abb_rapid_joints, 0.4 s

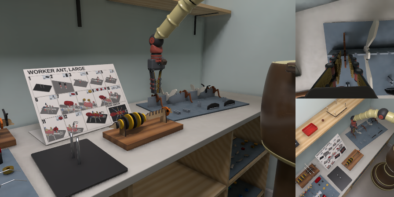R joints -28 50 28 53 0 48 18, 690 347 107, 0 0 -100, 17 -98 0, 20. Torso joints 352. Base. Camera -431 849 338, 90 -36 -23, -37 -93 0
MoveAbsJ [-27.8,50.3,28.0,53.0,-0.2,48.4,17.9], vmax, fine, tool0;
g_MoveTo 20.0;
Set_torso [352.3];
Set_base [0.0,0.0,0.0];

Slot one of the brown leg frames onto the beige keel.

MoveAbsJ [-27.8,51.1,28.2,52.6,-0.2,47.8,18.3], vmax, fine, tool0;
Set_base [0.0,0.1,0.0];
